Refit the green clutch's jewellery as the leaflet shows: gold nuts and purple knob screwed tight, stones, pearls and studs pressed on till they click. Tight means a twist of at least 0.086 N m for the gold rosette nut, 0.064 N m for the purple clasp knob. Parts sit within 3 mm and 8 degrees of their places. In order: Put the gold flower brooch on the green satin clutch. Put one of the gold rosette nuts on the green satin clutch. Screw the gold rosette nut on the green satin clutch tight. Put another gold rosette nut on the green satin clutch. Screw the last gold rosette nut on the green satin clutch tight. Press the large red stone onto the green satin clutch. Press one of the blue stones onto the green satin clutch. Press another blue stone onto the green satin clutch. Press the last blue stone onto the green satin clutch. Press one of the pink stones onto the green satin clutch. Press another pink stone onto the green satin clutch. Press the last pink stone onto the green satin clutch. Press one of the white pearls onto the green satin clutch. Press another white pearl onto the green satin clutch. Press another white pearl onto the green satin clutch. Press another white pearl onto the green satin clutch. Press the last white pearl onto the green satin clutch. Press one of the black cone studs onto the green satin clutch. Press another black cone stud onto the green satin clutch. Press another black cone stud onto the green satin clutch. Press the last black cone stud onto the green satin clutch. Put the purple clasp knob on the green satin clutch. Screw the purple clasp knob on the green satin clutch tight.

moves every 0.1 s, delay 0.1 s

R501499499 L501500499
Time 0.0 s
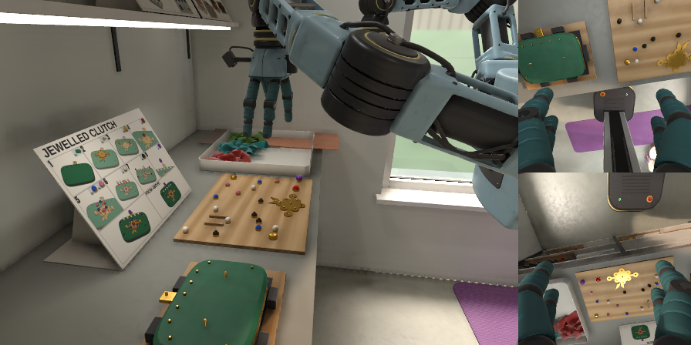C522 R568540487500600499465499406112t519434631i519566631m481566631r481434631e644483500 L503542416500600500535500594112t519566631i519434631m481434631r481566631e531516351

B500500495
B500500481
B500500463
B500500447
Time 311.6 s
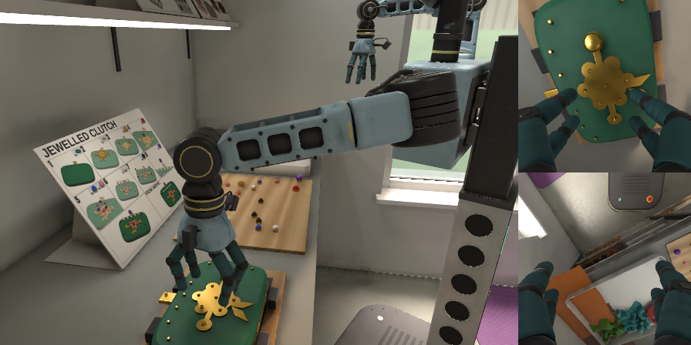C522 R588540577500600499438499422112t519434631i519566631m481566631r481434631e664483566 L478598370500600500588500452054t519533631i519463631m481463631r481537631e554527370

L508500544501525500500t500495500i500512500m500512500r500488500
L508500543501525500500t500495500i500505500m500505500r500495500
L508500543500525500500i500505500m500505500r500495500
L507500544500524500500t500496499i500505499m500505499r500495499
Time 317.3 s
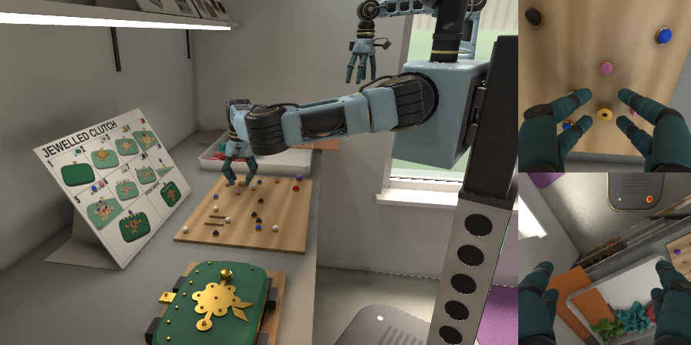C522 R588540578500600499438499422112t519434631i519566631m481566631r481434631e664483566 L483611512501600503400500509029t519523631i519478631m481478631r481522631e504551437

L501505500
L500506500
L500507500
L501507500
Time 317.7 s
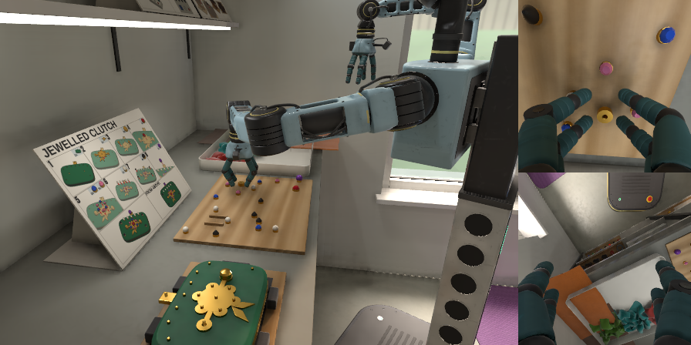C522 R588540578500600499438499422112t519434631i519566631m481566631r481434631e664483566 L483613513501600503400501509029t519523631i519478631m481478631r481522631e504552437

L501506499
L501505499
L500503499
hold
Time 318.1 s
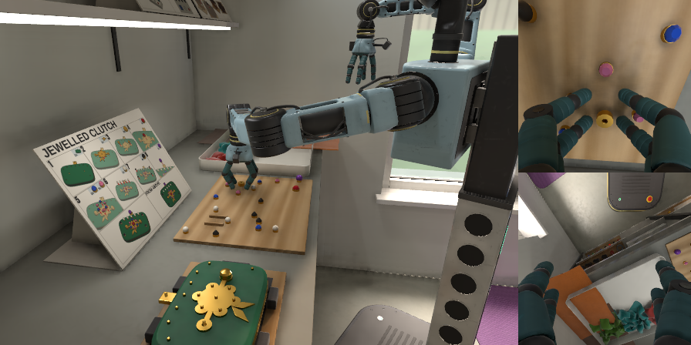C522 R588540578500600499438499422112t519434631i519566631m481566631r481434631e664483566 L483615513501600503400500509029t519523631i519478631m481478631r481522631e504553437

hold
L501500500
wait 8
Lt500496500i500505500m500505500r500495500
Lt500495500
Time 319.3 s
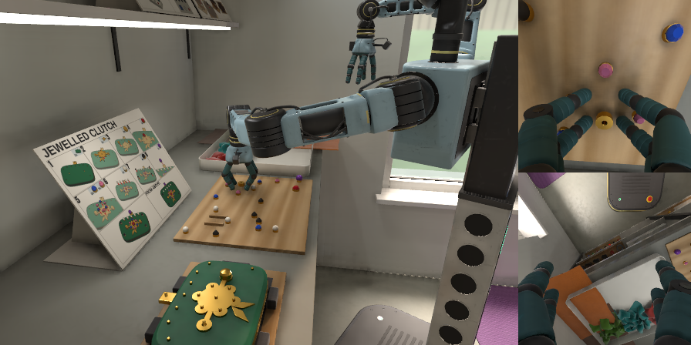C522 R588540578500600499438499422112t519434631i519566631m481566631r481434631e664483566 L483615513501600503400500509029t519523631i519478631m481478631r481522631e504553437

Lt500495500i500505500m500505500r500495500
Lt500495500i500505500m500505500r500495500
Lt500495500i500505500m500505500r500495500
Lt500495500i500505500m500500499r500500499
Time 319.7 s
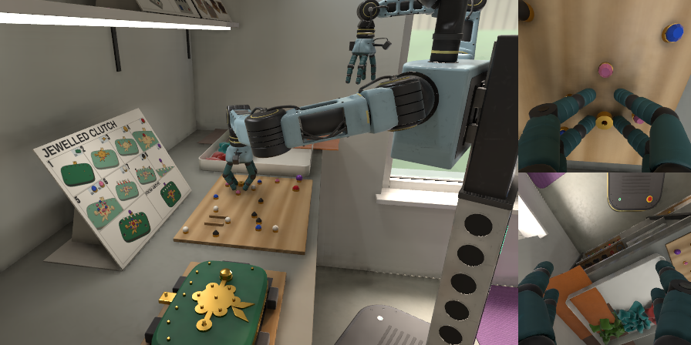C522 R588540578500600499438499422112t519434631i519566631m481566631r481434631e664483566 L483615513501600503400500509018t519517631i519483631m481482631r481518631e504553437

Lt500495500i500505500m500500499r500500499
Lt500495500i500505500
Lt500495500i500505500
Lt500495500i500505500r500500501
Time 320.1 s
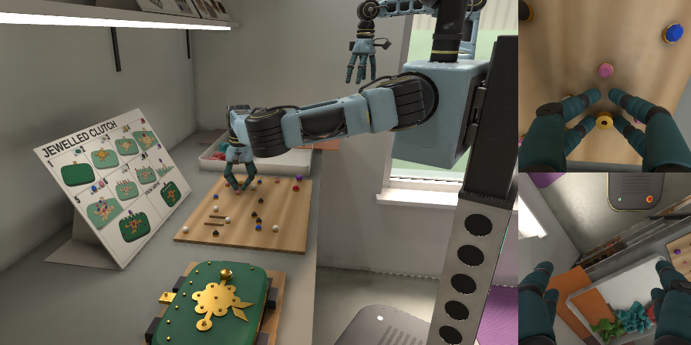C522 R588540578500600499438499422112t519434631i519566631m481566631r481434631e664483566 L483615513501600503400500509006t519511631i519489631m481482631r481518631e504553437

Lt500495500i500505500r500500501
Lt500499499i500502499m500502499r500498499
Lt500497498i500506497m500507498r500492497
Lt500497498i500507496m500508498r500491497
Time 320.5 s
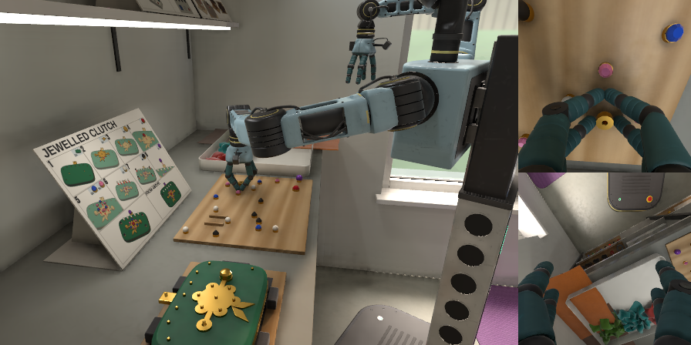C522 R588540578500600499438499422112t519434631i519566631m481566631r481434631e664483566 L483615513501600503400500509000t519507631i519493631m481482631r481518632e504553437

Lt500495498i500507497m500509498r500491497
hold
hold
hold
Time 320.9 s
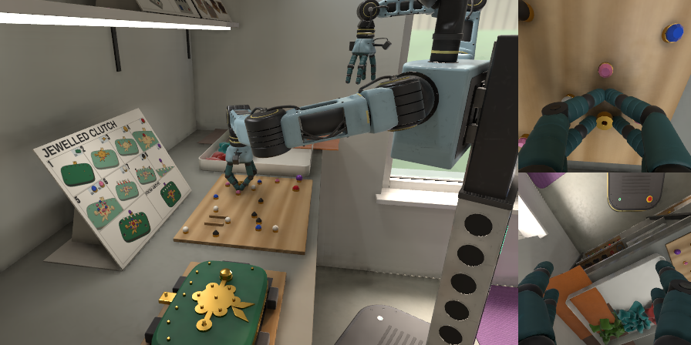C522 R588540578500600499438499422112t519434631i519566631m481566631r481434631e664483566 L483615513501600503400500509000t519506630i519494630m481483631r481517631e504553437

Lm500508497
Li500507497
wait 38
L501496499
L501493499
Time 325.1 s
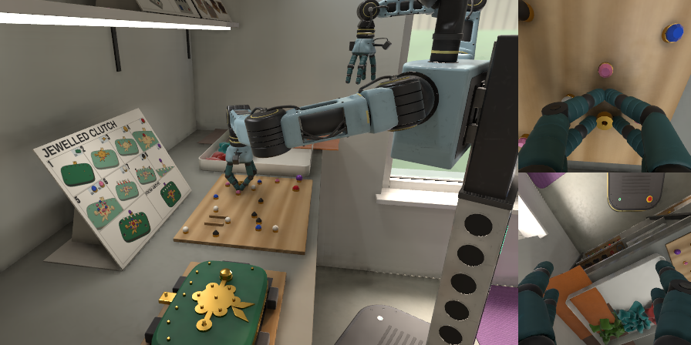C522 R588540578500600499438499422112t519434631i519566631m481566631r481434631e664483566 L483615513501600503400500509000t519506630i519494630m481483631r481517631e504553437

L500489499
L500487500
L500487500
L500488500
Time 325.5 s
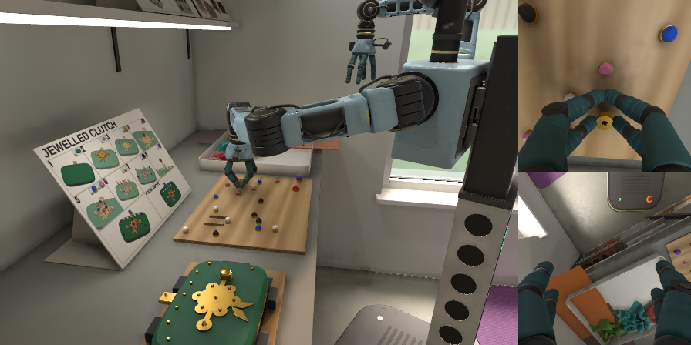C522 R588540578500600499438499422112t519434631i519566631m481566631r481434631e664483566 L483613513501600503400500509000t519506630i519494630m481483631r481517631e504552437

L501491500
L501494499
hold
hold
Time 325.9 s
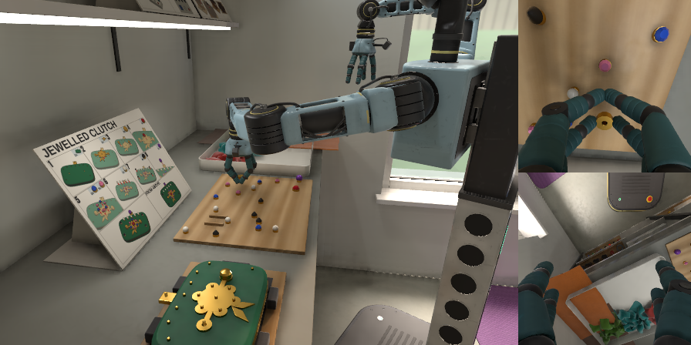C522 R588540578500600499438499422112t519434631i519566631m481566631r481434631e664483566 L483610513501600503400500509000t519506630i519494630m481483631r481517631e504551437

hold
L500499498
L500499495500501500500
L500499492
L500499488
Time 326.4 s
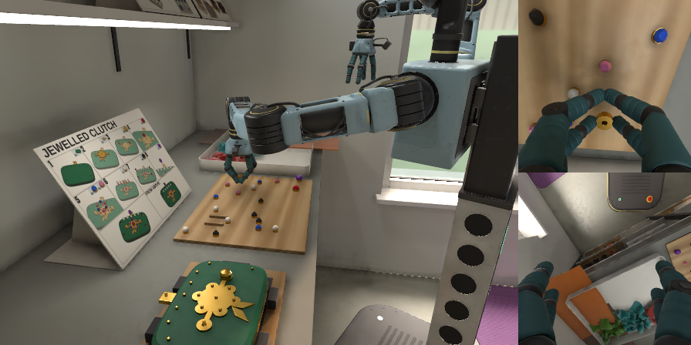C522 R588540578500600499438499422112t519434631i519566631m481566631r481434631e664483566 L483609512501600503400500509000t519506630i519494630m481483631r481517631e504551437

L500499485500502500500
L499499482
L499499481500503500500
L499499480
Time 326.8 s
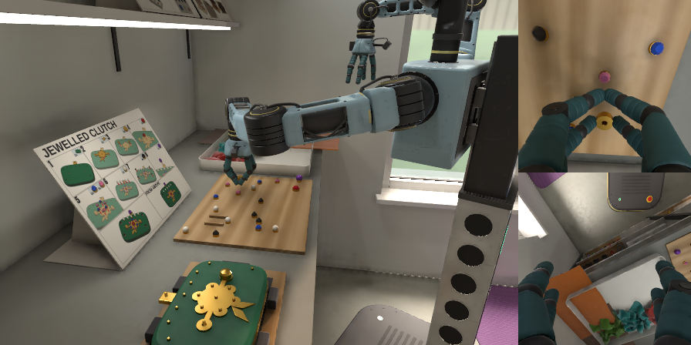C522 R588540578500600499438499422112t519434631i519566631m481566631r481434631e664483566 L483609508501600503401500511000t519506630i519494630m481483631r481517631e504551433

L499499480500503500500
L499498481
L498498482500502500500
L499498485500502500500
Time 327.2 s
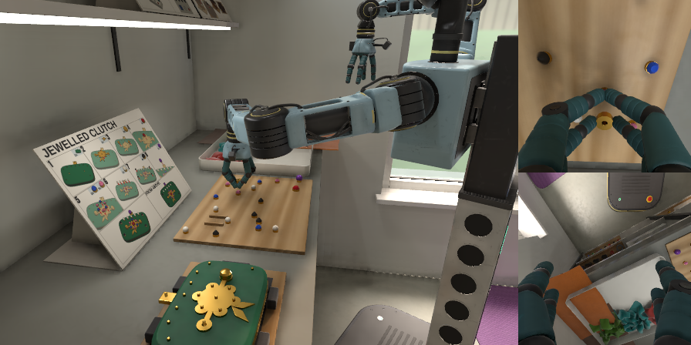C522 R588540578500600499438499422112t519434631i519566631m481566631r481434631e664483566 L482609502501600503401500514000t519506630i519494630m481483631r481517631e504550427

L499499488
L500499491
L500500495499501500500
hold
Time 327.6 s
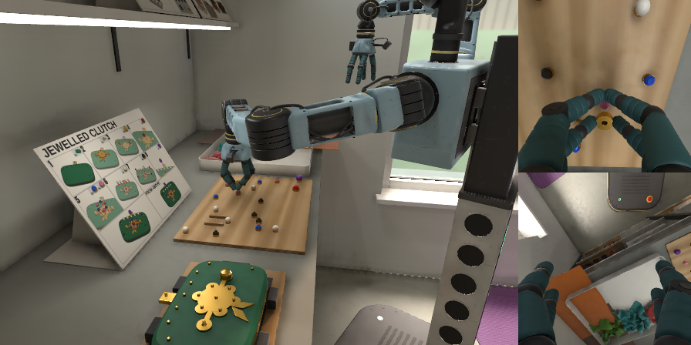C522 R588540578500600499438499422112t519434631i519566631m481566631r481434631e664483566 L482609498501600503401500516000t519506630i519494630m481483631r481517631e505549423

hold
L501499499500500500500
hold
hold
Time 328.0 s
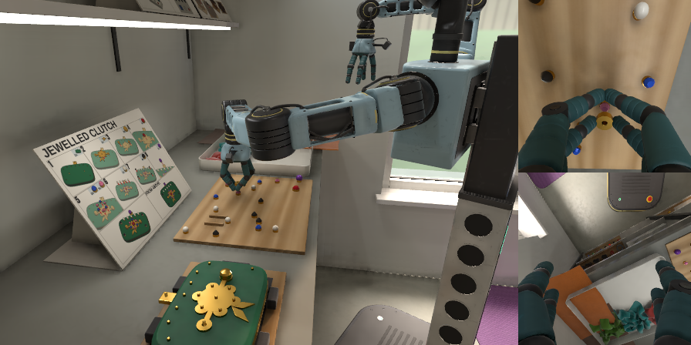C522 R588540578500600499438499422112t519434631i519566631m481566631r481434631e664483566 L482609497501600503401500516000t519506630i519494630m481483631r481517631e505549423

hold
L500499496
L499499492
L499499486500501500500
L499500480500502500500
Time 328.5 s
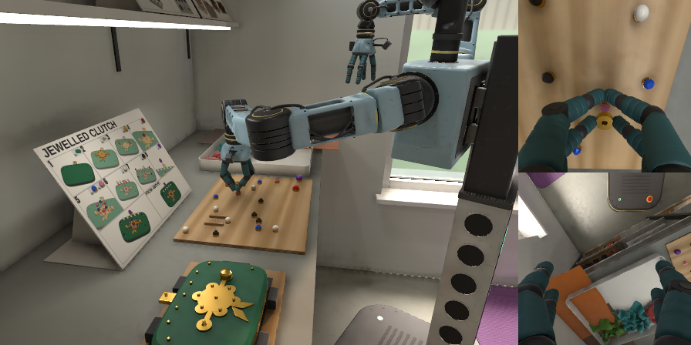C522 R588540578500600499438499422112t519434631i519566631m481566631r481434631e664483566 L481609496501600503401500516000t519506630i519494630m481483631r481517631e505549422

L499500475
L498499469500502500500
L498499464500503500500
L499499459500503500500
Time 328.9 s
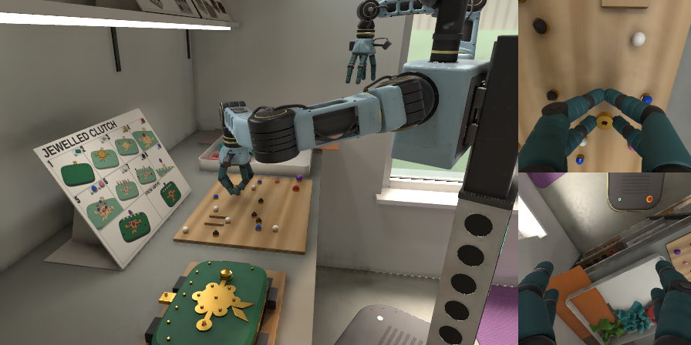C522 R588540578500600499438499422112t519434631i519566631m481566631r481434631e664483566 L481609489501600503402500518000t519506630i519494630m481483631r481517631e506548415

L499500455500504500500
L498499453
L497499453500504499500
L496499454499503499500
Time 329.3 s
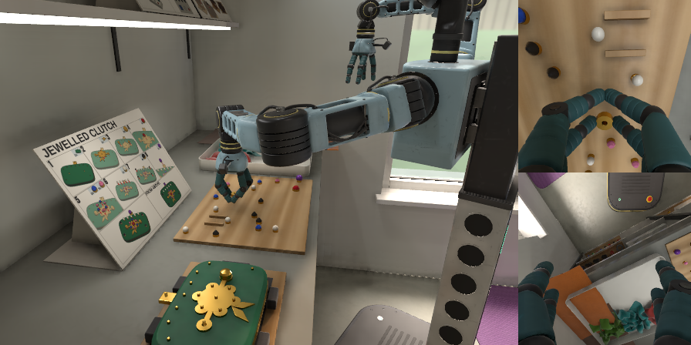C522 R588540578500600499438499422112t519434631i519566631m481566631r481434631e664483566 L480609475500600503402500522000t519506630i519494630m481484631r481517631e511546404

L495499454499504499500
L495498454
L496498454500504500500
L497498454
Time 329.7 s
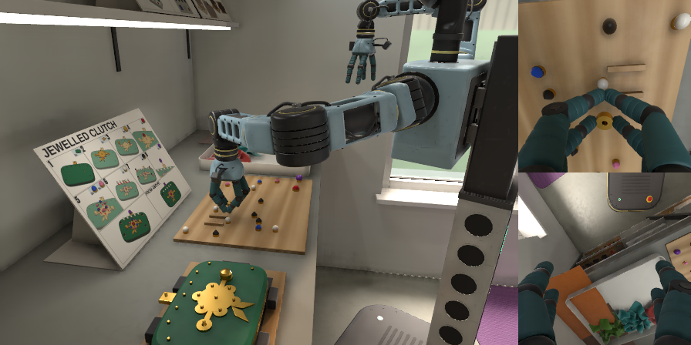C522 R588540578500600499438499422112t519434631i519566631m481566631r481434631e664483566 L478609460502600503403501526000t519506630i519494630m481484631r481517631e517542394

L498498457500503500500
L499498461499503500500
L499499467
L499499472499502500500
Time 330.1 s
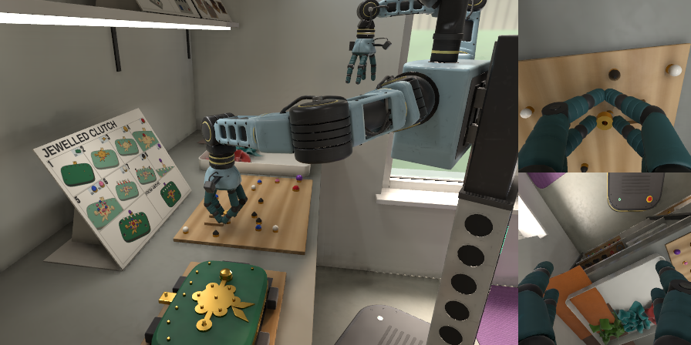C522 R588540577500600499438499422112t519434631i519566631m481566631r481434631e664483566 L477608446502600503404501529000t519506630i519494630m481484631r481517631e524538386

L498499479500502500500
L499499485
L499499491
hold
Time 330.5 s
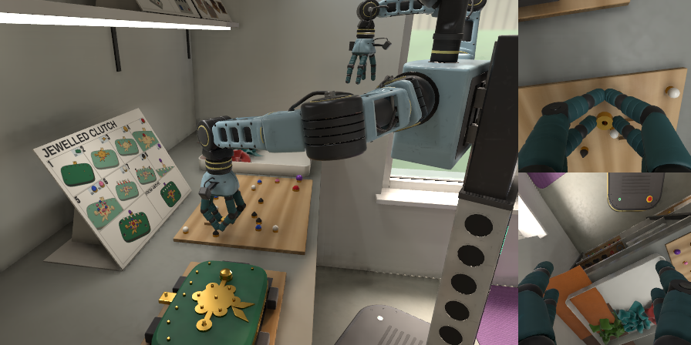C522 R588540577500600499438499422112t519434631i519566631m481566631r481434631e664483566 L476608438502600503405501531000t519506630i519494630m481484631r481517631e528536383

hold
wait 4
L502499501
hold
hold
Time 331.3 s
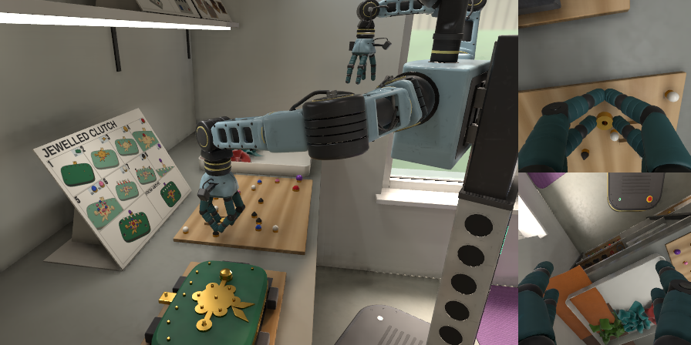C522 R588540577500600499438499422112t519434631i519566631m481566631r481434631e664483566 L476608437502600503405501532000t519506630i519494630m481484631r481517631e528536382

hold
L501499498497500501500
L501498496494500502500
L500496494490500504500
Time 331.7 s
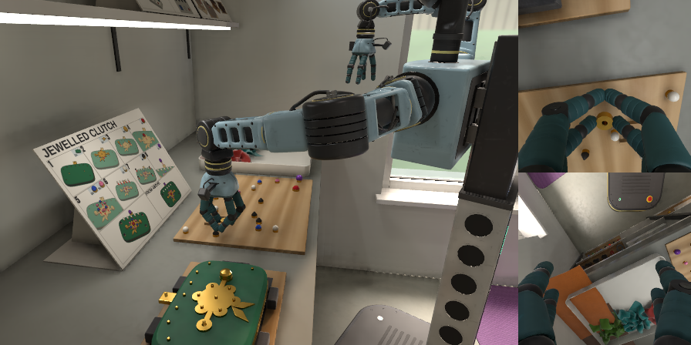C522 R588540577500600499438499422112t519434631i519566631m481566631r481434631e664483566 L476608437501600501405501531000t519506630i519494630m481484631r481517631e528536383

L500495492487499505500
L499495490483499506500
L499495487480499507500
L499494486477499507500
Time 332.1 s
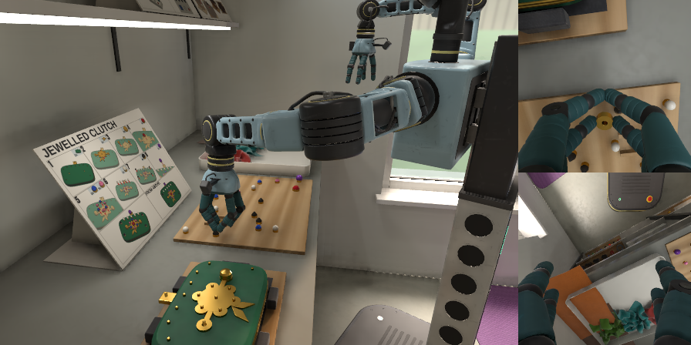C522 R588540577500600499438499422112t519434631i519566631m481566631r481434631e664483566 L476607434496599487405500531000t519506630i519494630m481484631r481517631e527536384

L499494485476499508500
L499495485475499508500
L499495485475499508500
L500496485475499508500
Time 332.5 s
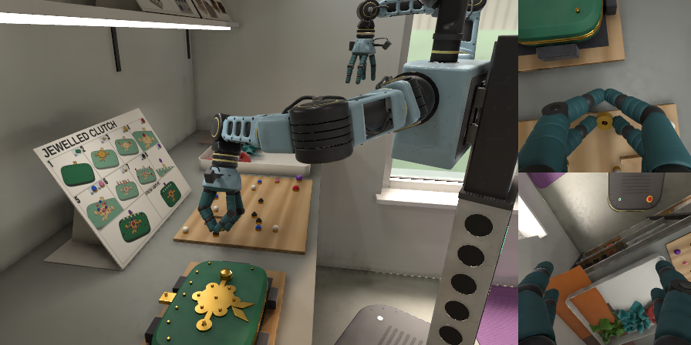C522 R588540577500600499438499422112t519434631i519566631m481566631r481434631e664483566 L475605428488592461405500530000t519506630i519494630m481484631r481517631e523539387

L500496485476499508500
L500498485476499507500
L500499486476499507500e487510516
L500500487477499507500
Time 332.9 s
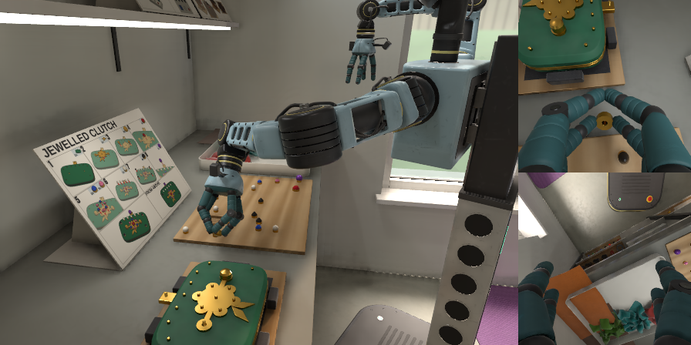C522 R588540577500600499438499422112t519434631i519566631m481566631r481434631e664483566 L474604423482577439404500529000t519506630i519494630m481484631r481517631e520542391

L500501489479499506500e487505517
L500503490480499506500e485497519
L500504489479499506500e481488525
L499505487477499507500e478483532
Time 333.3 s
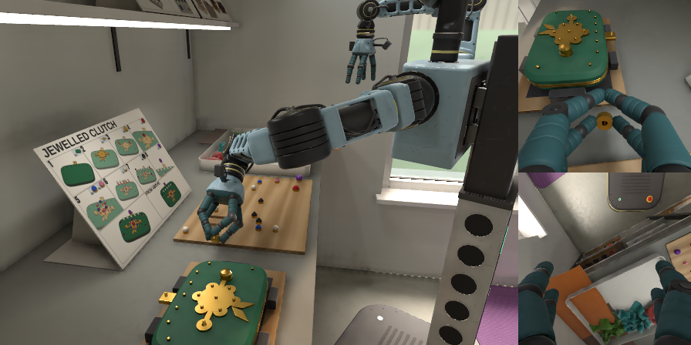C522 R588540577500600499438499422112t519434631i519566631m481566631r481434631e664483566 L474605419478559422404501527000t519506630i519494630m481484631r481517631e516544396

L500506486476499507500e477483538
L500507486477499507500e479488540
L500508489480499506500e483496538
L500509493485499504500e488502531
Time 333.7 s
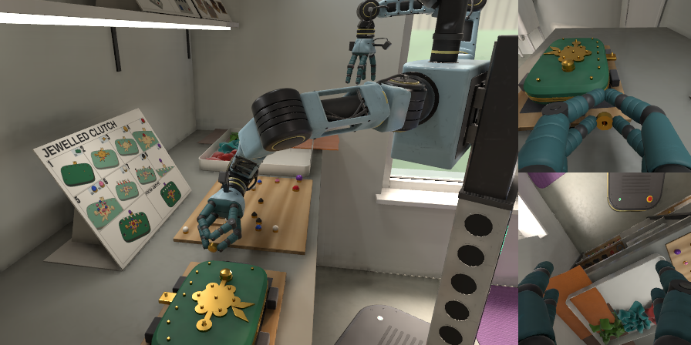C522 R588540578500600499438499422112t519434631i519566631m481566631r481434631e664483566 L473607415475535410404500526000t519506630i519494630m481484631r481517631e509539407

L500508496
L501507498
hold
hold
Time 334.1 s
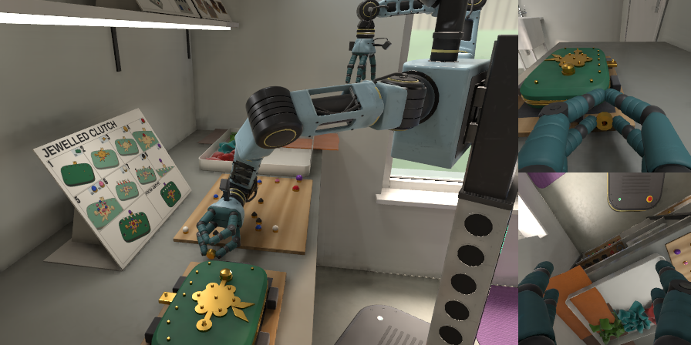C522 R588540578500600499438499422112t519434631i519566631m481566631r481434631e664483566 L473609413475525406403500526000t519506630i519494630m481484631r481517631e506540415

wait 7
L501500499
L501501499
L501502498
L501503498
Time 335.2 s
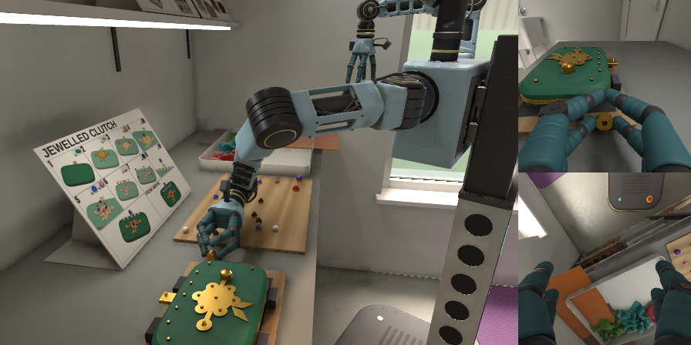C522 R588540578500600499438499422112t519434631i519566631m481566631r481434631e664483566 L473610413475526407403500526000t519506630i519494630m481484631r481517631e506540415

L501503498
L501503498
hold
hold
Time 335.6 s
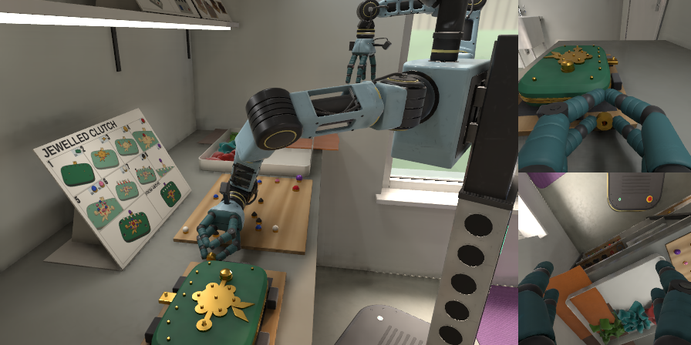C522 R588540578500600499438499422112t519434631i519566631m481566631r481434631e664483566 L473611412475526407403500526000t519506630i519494630m481484631r481517631e506541415

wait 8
L501500501
hold
hold
hold
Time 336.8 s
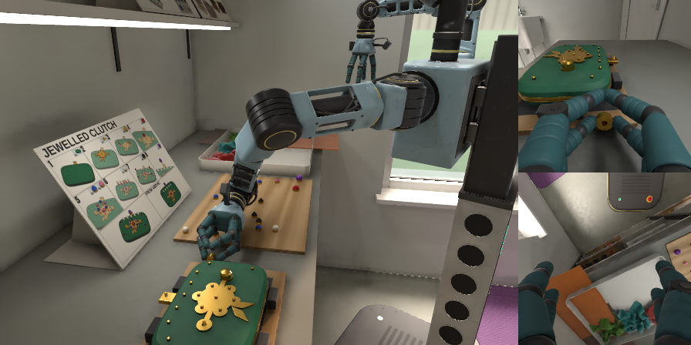C522 R588540577500600499438499422112t519434631i519566631m481566631r481434631e664483566 L473611412475526407403500526000t519506630i519494630m481484631r481517631e506541415

L501499500
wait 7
Lt500498499i500505498m500506498r500493498
Lt500507500i500495499m500500499r500500499
Lt500518501i500483501m500492500r500508500
Lt500520501i500479501m500489500r500511500
Lm500489501r500511501
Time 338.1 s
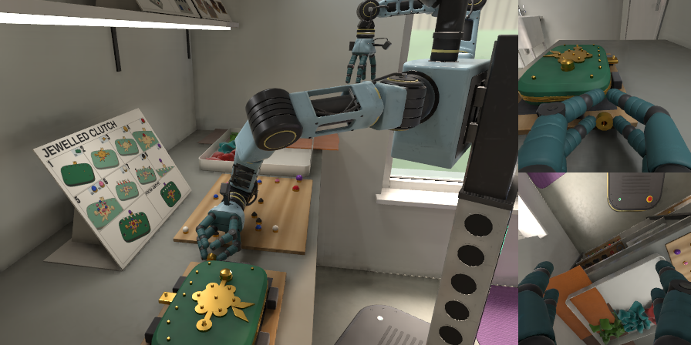C522 R588540578500600499438499422112t519434631i519566631m481566631r481434631e664483566 L473611413475526407403500526007t519513631i519489630m481482631r481518631e506541415

Lt500507500m500494500r500506500
hold
hold
hold
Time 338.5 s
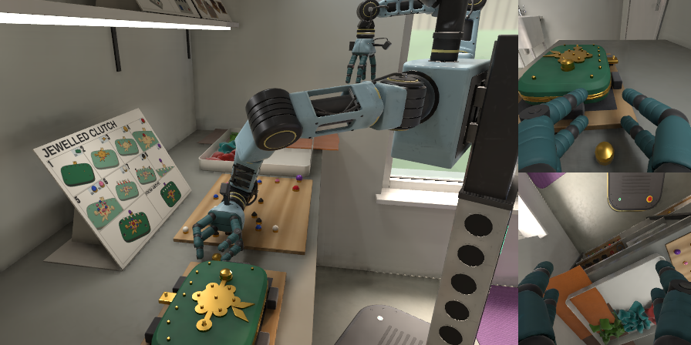C522 R588540578500600499438499422112t519434631i519566631m481566631r481434631e664483566 L473611413475526407403500526038t519528631i519473631m481472631r481528631e506541415

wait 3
L502499502502501500500t500495500i500505500m500505500r500496500
L503499504504502499500
L503499506507504498500i500504500r500495500
L503500508510505497500t500496499i500506499m500505499r500495499
L503501509512505496500t500500499i500501500m500501500r500498500
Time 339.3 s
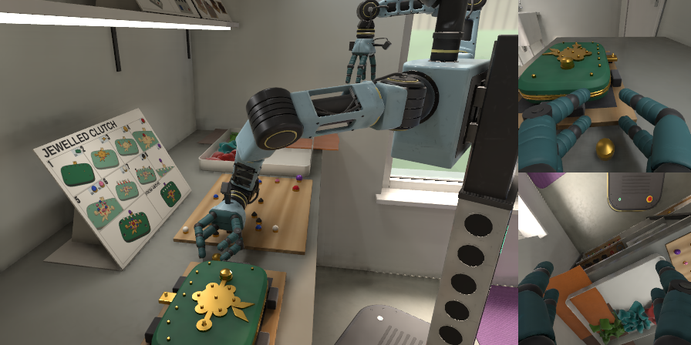C522 R588540578500600499438499422112t519434631i519566631m481566631r481434631e664483566 L474611414474529408404500528030t519523631i519476631m481476631r481525631e506540414

L502502509513505496500t500501500e508500481
L502503508512505496500i500498500e508502481
L502505507512505496500e509504481
L502506504510505496500e508504484
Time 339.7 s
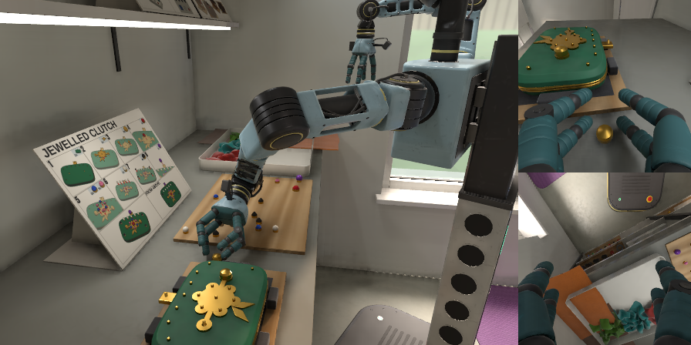C522 R588540578500600499438499422112t519434631i519566631m481566631r481434631e664483566 L474612417470542414406501533029t519523631i519478631m481478631r481523631e508539408

L502506502508504497500e507503487
L501504500505502498500e505503491
hold
hold
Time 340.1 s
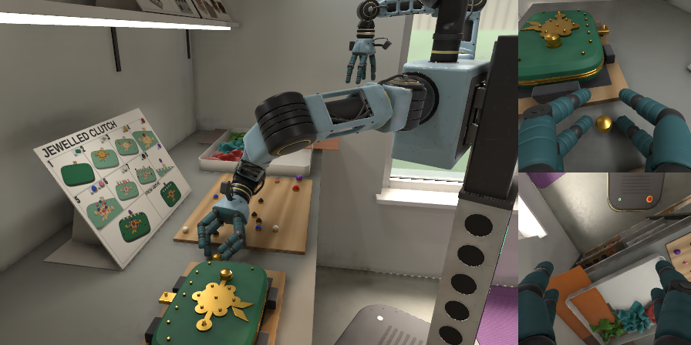C522 R588540577500600499438499422112t519434631i519566631m481566631r481434631e664483566 L474614418468552420407501538030t519524631i519477631m481477631r481523631e511540403

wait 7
L501500500
L502501500
hold
L502501500
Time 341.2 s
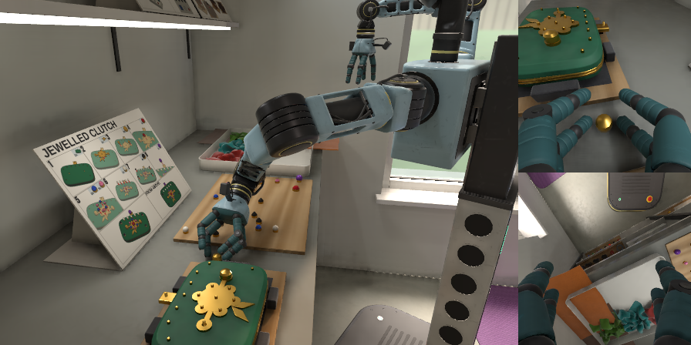C522 R588540577500600499438499422112t519434631i519566631m481566631r481434631e664483566 L474615418468553421407501537030t519524631i519477631m481477631r481523631e511541403

hold
hold
L501500500
Lm500499501
Lr500501501
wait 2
Lt500495500i500505500m500505500r500495500
hold
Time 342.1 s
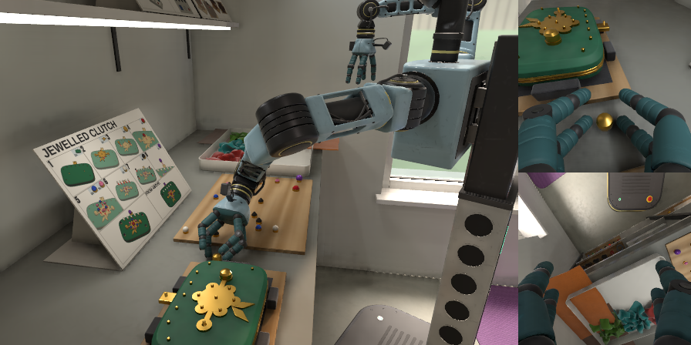C522 R588540578500600499438499422112t519434631i519566631m481566631r481434631e664483566 L475615418468552421407501538030t519523631i519477631m481478631r481523631e511541403

Lt500495500i500505500m500506500r500494500
Lt500495500i500505500m500506500r500494500
Lt500495500i500505500m500506500r500494500
Lt500495500i500505500m500507499r500494499
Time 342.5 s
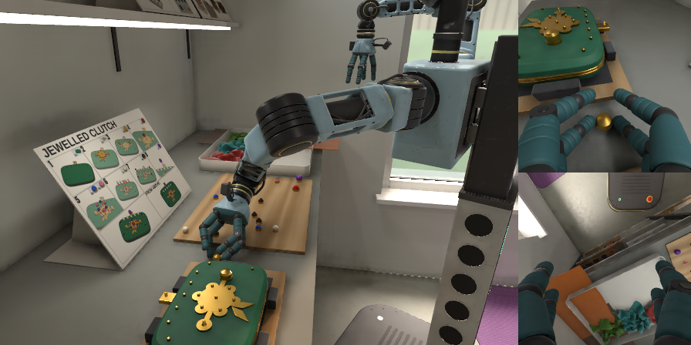C522 R589540578500600499438499422112t519434631i519566631m481566631r481434631e664483566 L475615418468552421407501537017t519517631i519483631m481481632r481517632e511541403

Lt500495500i500505500m500502499r500499499
Lt500495500i500505500
Lt500495500i500505500
Lt500495500i500505500
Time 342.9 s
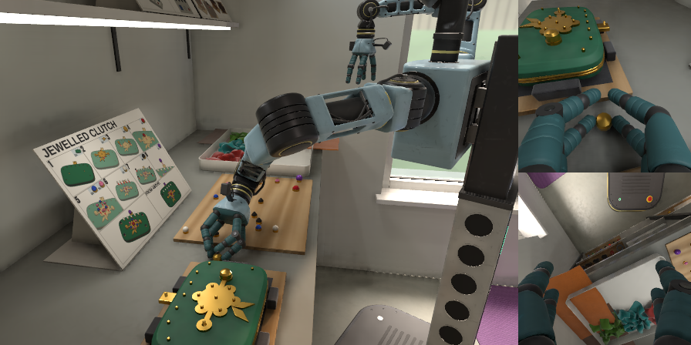C522 R588540578500600499438499422112t519434631i519566631m481566631r481434631e664483566 L475615418469552421407501537005t519510631i519489631m481481632r481517631e511541403

Lt500495500i500505500
Lt500496500i500505500
Lt500498499i500503499m500506499r500496499
Lt500496497i500507496m500510497r500491497
hold
